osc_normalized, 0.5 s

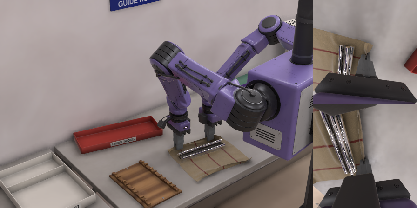R 437 -55 819, 1 0 -100, 97 -24 1, 2. L 479 81 820, 0 0 -100, 97 -23 0, 2. Base. Camera -582 1209 1815, 64 -61 -46, -70 -72 -2

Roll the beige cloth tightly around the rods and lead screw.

[-0.071, 0.017, 0.088, 0.000, 0.000, 0.000, 0.97, -0.080, 0.017, 0.096, 0.000, 0.000, 0.000, 0.91, 0.000, 0.000, 0.000]
